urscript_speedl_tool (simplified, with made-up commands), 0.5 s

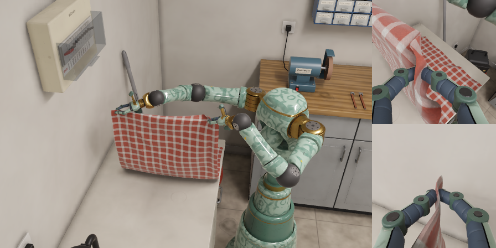R -291 896 1346, -94 20 -27, -28 0 96, 0, tips 0 -1 96, 0 6 97. L 99 893 1284, -56 42 72, 79 0 61, 0, tips 0 -7 94, 0 -13 96. Camera 2169, 0 58 81, 100 1 0

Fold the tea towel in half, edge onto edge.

right: speedl(in_tool([-0.062, -0.053, 0.040, 0.04, -0.07, -0.01]), a=5)
right: rq_move(255)
right: set_thumb([0.000, 0.000, 0.000])
right: set_index([0.000, 0.000, 0.000])
left: speedl(in_tool([-0.081, -0.043, -0.007, -0.01, -0.09, 0.00]), a=5)
left: rq_move(255)
left: set_thumb([0.000, 0.000, 0.000])
left: set_index([0.000, 0.000, 0.000])
